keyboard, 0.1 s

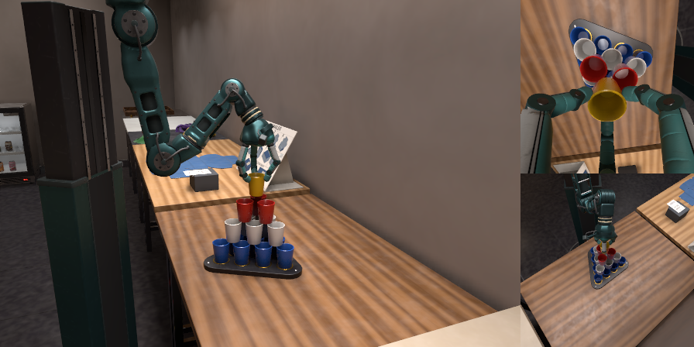R -8 307 1079, 0 100 0, -94 0 34, 44, tips 0 -30 152, 26 15 152, -26 15 152. Base. Camera 1352, 0 27 96, 100 -1 0

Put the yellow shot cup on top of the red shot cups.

> d1 f6 x15
